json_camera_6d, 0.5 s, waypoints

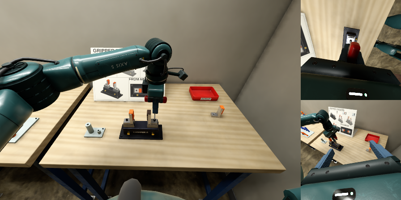R 304 -53 202, -46 -13 88, 82 -43 37, 110. L 19 31 465, 0 77 63, -8 63 -77, 17. Base. Head -8 39. Camera 468, 0 -78 -63
{"right": {"position": [0.304, -0.053, 0.202], "rotation": [-0.325, -0.894, -0.309, 0.824, -0.428, 0.372], "gripper": 0.110}, "left": {"position": [0.019, 0.031, 0.465], "rotation": [0.996, 0.055, -0.064, -0.085, 0.631, -0.771], "gripper": 0.017}, "base": [0.000, 0.000, 0.000], "head": [-0.132, 0.681]}

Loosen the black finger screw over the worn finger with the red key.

{"right": {"position": [0.304, -0.053, 0.202], "rotation": [-0.325, -0.894, -0.309, 0.824, -0.428, 0.372], "gripper": 0.110}, "left": {"position": [0.017, 0.029, 0.466], "rotation": [0.489, -0.548, 0.679, 0.872, 0.312, -0.377], "gripper": 0.000}, "base": [0.000, 0.000, 0.000], "head": [-0.134, 0.679]}
